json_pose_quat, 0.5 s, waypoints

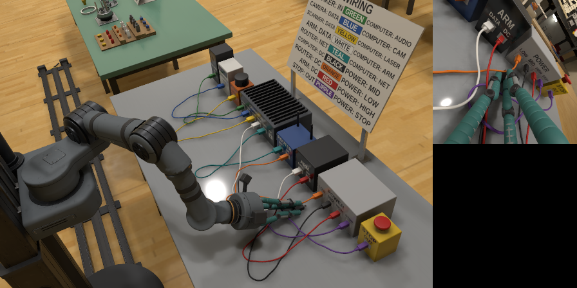R 652 -292 21, 90 -7 -42, 42 -4 91, 16. Base. Camera 241 -908 963, 23 70 -67, 90 -42 -12
{"arm": {"position": [0.652, -0.292, 0.021], "rotation": [0.393, 0.619, 0.572, 0.368], "gripper": 0.016}, "base": [0.000, 0.000, 0.000]}

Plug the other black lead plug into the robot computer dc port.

{"arm": {"position": [0.637, -0.315, 0.043], "rotation": [0.392, 0.619, 0.572, 0.368], "gripper": 0.008}}
